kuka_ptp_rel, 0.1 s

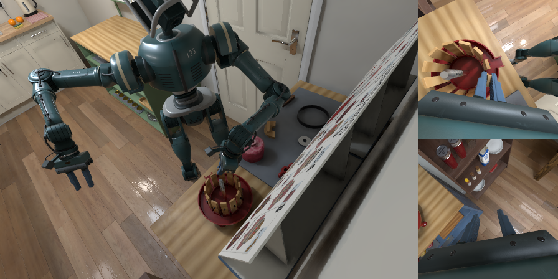R joints 41 105 -48 120 81 -54 33, 407 -469 1060, 49 -6 -87, -13 -99 0, 40. L joints 62 24 -61 87 82 -87 -49, 480 29 979, -10 -41 -91, -97 23 0, 9. Torso joints 459. Base. Camera 924 -15 1701, -64 5 -76, 26 95 -16

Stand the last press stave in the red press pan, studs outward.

L: PTP_REL {A1 -0.20, A2 0.10, A3 -0.04, A4 0.11, A5 -0.10, A6 0.14, A7 -0.06}
L: GRIP(0.0)
